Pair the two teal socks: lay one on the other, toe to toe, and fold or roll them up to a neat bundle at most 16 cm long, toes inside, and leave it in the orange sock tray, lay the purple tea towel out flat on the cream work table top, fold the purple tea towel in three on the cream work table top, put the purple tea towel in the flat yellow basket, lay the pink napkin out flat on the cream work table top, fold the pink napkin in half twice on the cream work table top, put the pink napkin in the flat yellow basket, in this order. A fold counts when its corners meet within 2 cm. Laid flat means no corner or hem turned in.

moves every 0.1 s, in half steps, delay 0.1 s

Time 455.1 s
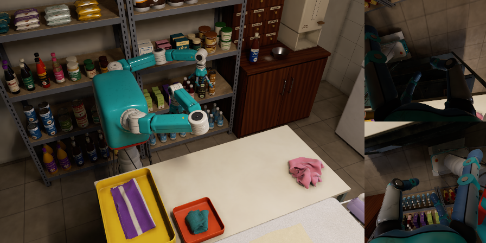C540 R495788599500600499420500560036t500475623i592500612m500524623r404500609e522737533 L535786692500600500560501580029t500522624i596500608m500478623r407500612e466744714

B574498505
B574498505
B574498505
B574499506
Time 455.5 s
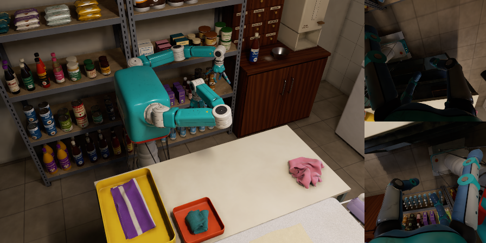C540 R521788609500600499420500561036t500475623i592500612m500524623r404500609e545737541 L562786702499600500561501579029t500522624i596500608m500478623r407500612e489744722

B573499507
B571499506
B569500506
B567500508
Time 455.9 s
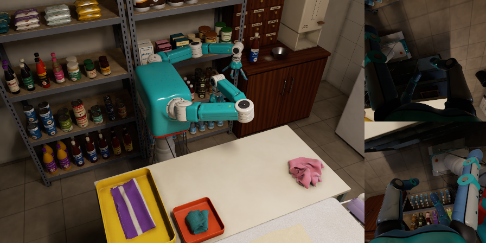C540 R554788621499600499421500561036t500475623i592500612m500524623r404500609e581737554 L595786713499600500561501579029t500522624i596500608m500478623r407500612e527744736

B564500507
B560501507
B557501507
B554501506
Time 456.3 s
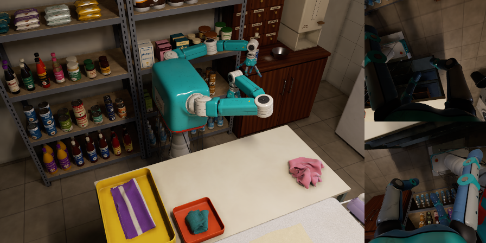C540 R579788630500600499421500561036t500475623i592500612m500524623r404500609e606737563 L620786722499600500561501579029t500522624i596500608m500478623r407500612e552744745

B550502506
B545502505
B540502503
B535502502
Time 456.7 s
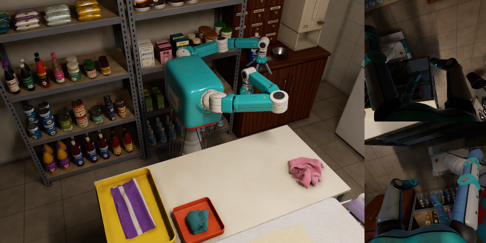C540 R596788636499600499421500561036t500475623i592500612m500524623r404500609e621737569 L637786729499600500561501579029t500522624i596500608m500478623r407500612e566744750

B530502501
B525502500
B519502499
B513502498
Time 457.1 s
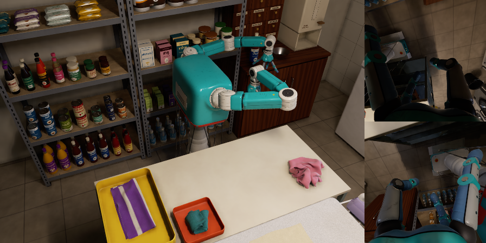C540 R608788642499600499420500560036t500475623i592500612m500524623r404500609e636737575 L648786735499600500561501580029t500522624i596500608m500478623r407500612e580744756

B508502497
B503502494
B500502482
L497496497 B499502465
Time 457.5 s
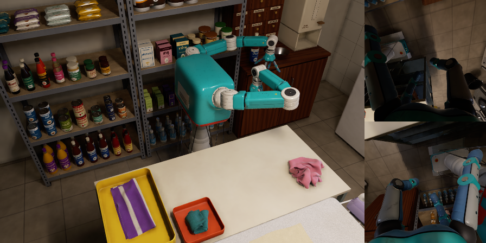C540 R610788641500600499422500562036t500475623i592500612m500524623r404500609e636737574 L652786733499600500562501578029t500522624i596500608m500478623r407500612e584744756

B499501454
R500498498 L501498496 B500499455
B500498465
B500496482
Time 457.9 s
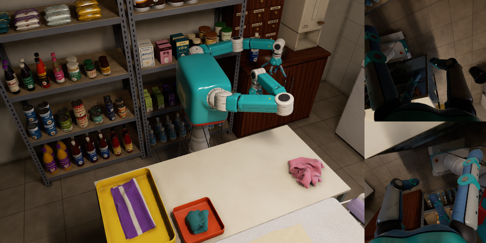C540 R607788632500600499429500571036t500475623i592500612m500524623r404500609e627737564 L660786719499600500571501571029t500522624i596500608m500478623r407500612e594744750

B500495494
L496494503 B500495498
B500494497
B500494495
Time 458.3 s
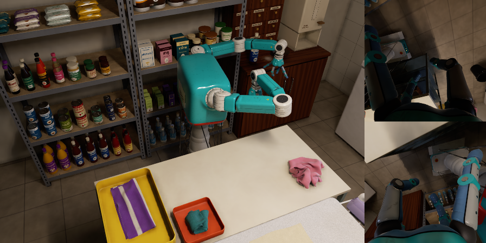C540 R607788631500600499431500572036t500475623i592500612m500524623r404500609e624737561 L661785717500600500572501569029t500522624i596500608m500478623r407500612e597744749

R498498500 B500494493
B500494492
B500494490
B500493488
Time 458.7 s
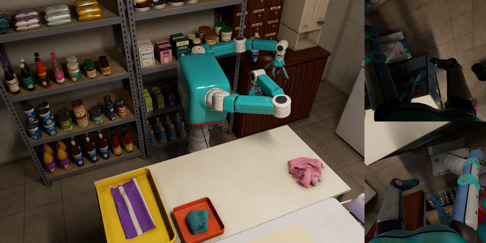C540 R606788630500600499432500573036t500475623i592500612m500524623r404500609e622737560 L662786714499600500573501568029t500522624i596500608m500478623r407500612e598744748

B501493487
B501492486
B501492486
B501491485
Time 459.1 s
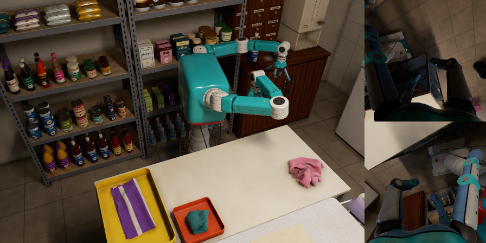C540 R605788627499600499435500576036t500475623i592500612m500524623r404500609e617737556 L664786709499600500576501564029t500522624i596500608m500478623r407500612e603744745

B501490484
B501490483
B501489483
B502488482
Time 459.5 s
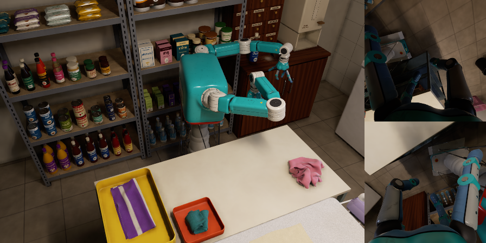C540 R603788624499600499439500579036t500475623i592500612m500524623r404500609e612737552 L667786703499600500579501561029t500522624i596500608m500478623r407500612e606744742

B502488481
B502487483
B502486481
B503486481
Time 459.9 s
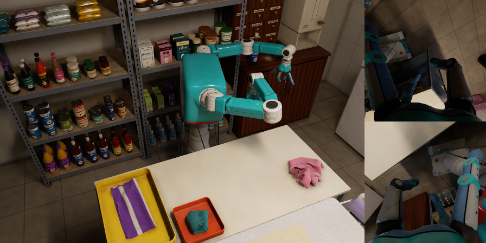C540 R602788621499600499443500582036t500475623i592500612m500524623r404500609e608737549 L669786697499600500582501557029t500522624i596500608m500478623r407500612e610744739

B503485481
B504484483
B504483483
B504482486
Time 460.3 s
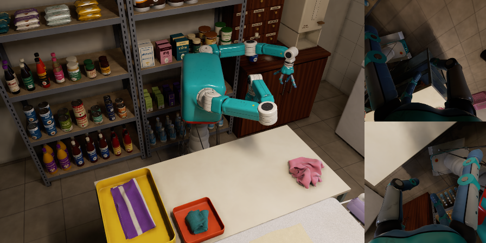C540 R599788617499600499448500585036t500475623i592500612m500524623r404500609e601737545 L671786689499600500586501552029t500522624i596500608m500478623r407500612e615744734

L498498498 B503482486
B503481487
L498496500 B504481485
R498498498 B504480487
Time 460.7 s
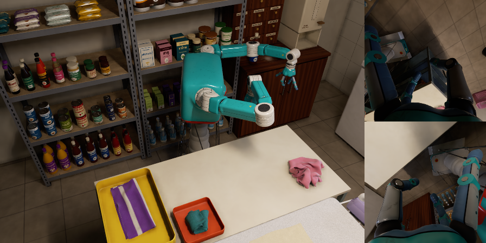C540 R598788614499600499452500588036t500475623i592500612m500524623r404500609e596737542 L672786682499600500588501548029t500522624i596500608m500478623r407500612e619744730

B503479492
B503479492
B503479490
B503478493
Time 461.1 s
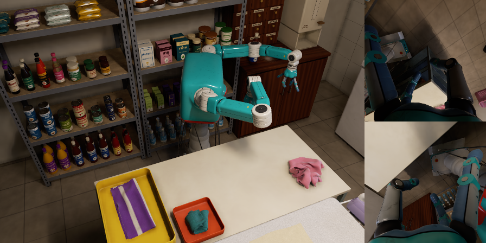C540 R597788613499600499454500589036t500475623i592500612m500524623r404500609e594737541 L673786680499600500589501546029t500522624i596500608m500478623r407500612e621744729

B503478494
B503478496
hold
hold
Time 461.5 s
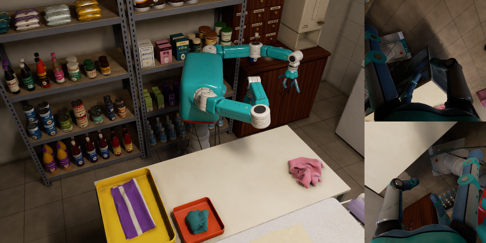C540 R596788612499600500455500589036t500475623i592500612m500524623r404500609e592737540 L674786677499600500590501545029t500522624i596500608m500478623r407500612e622744727

hold
B500500500
hold
hold
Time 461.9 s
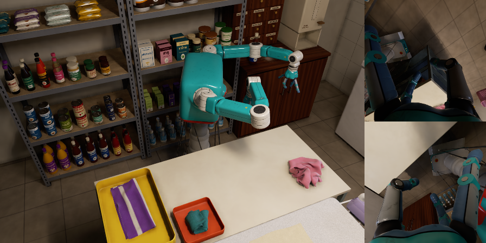C540 R596788612499600499456500590036t500475623i592500612m500524623r404500609e591737540 L673786677499600500590501544029t500522624i596500608m500478623r407500612e622744727

hold
hold
hold
hold
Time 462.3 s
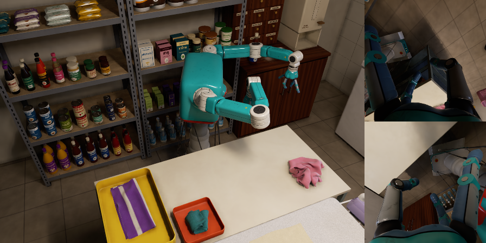C540 R596788612499600500455500590036t500475623i592500612m500524623r404500609e591737540 L674786677499600500590501544029t500522624i596500608m500478623r407500612e622744727

hold
hold
hold
hold
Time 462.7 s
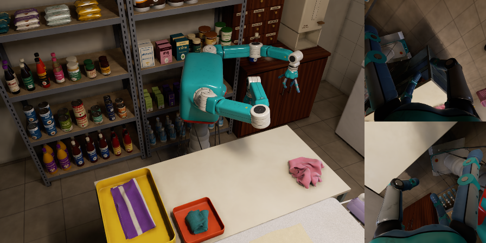C540 R596788612499600499455500589036t500475623i592500612m500524623r404500609e592737540 L674786677499600500590501545029t500522624i596500608m500478623r407500612e622744727

hold
hold
hold
hold
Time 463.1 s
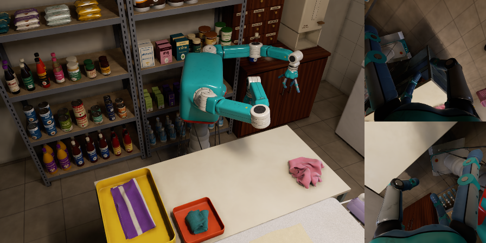C540 R596788612499600499455500589036t500475623i592500612m500524623r404500609e592737540 L674786677499600500589501545029t500522624i596500608m500478623r407500612e622744727

B497500499
B486500499
B473500498
B467501492
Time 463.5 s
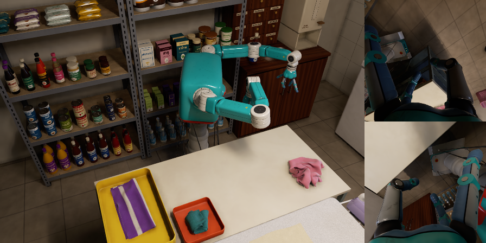C540 R594789613499600500454500589036t500475623i592500612m500524623r404500609e590737541 L670786680499600500589501546029t500522624i596500608m500478623r407500612e618744728

B472502491
B484502491
B494502491
B499502488
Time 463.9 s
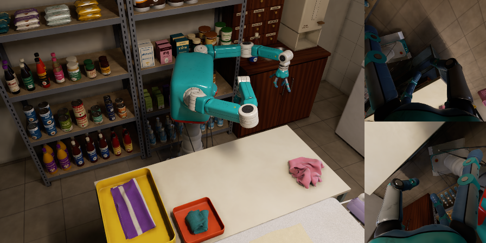C540 R583788613499600500455500590036t500475623i592500612m500524623r404500609e578737541 L660786678499600500590501544029t500522624i596500608m500478623r407500612e608744728

B500502481
B499501474
L498496498 B500500466
L500498498 B501499457
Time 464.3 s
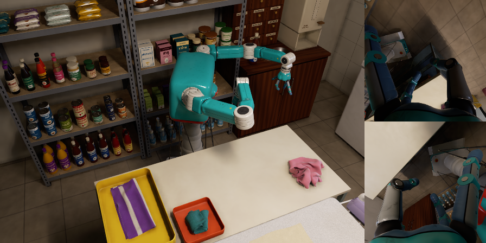C540 R579788609499600499461500592036t500475623i592500612m500524623r404500609e572737538 L660785670500600500592501539029t500522624i596500608m500478623r407500612e612744724

R499498498 B501498450
B500496444
L497496499 B500494439
B500492434
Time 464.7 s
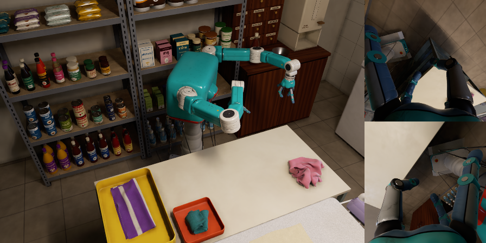C540 R571788601499600500476500597036t500475623i592500612m500524623r404500609e554737532 L661786648499600500597501524029t500522624i596500608m500478623r407500612e621744710

R499498498 B500489429
B501487425
L499496498 B501484424
B501481426
